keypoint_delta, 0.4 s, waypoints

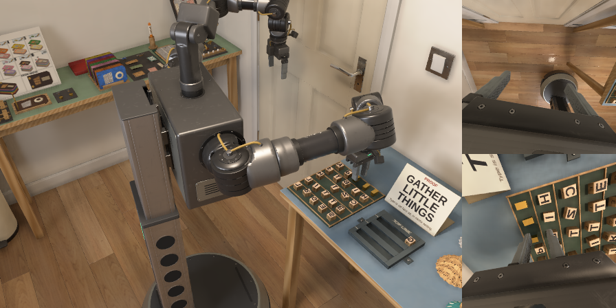R 411 1005 1100, 1 100 0, -87 0 -50, 31. L 160 844 1587, 0 100 0, 36 0 -93, 110. Base. Camera 1070, -3 63 78, 100 4 0

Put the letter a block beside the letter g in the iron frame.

R459507606500500501499500502 L500500500 B500500500
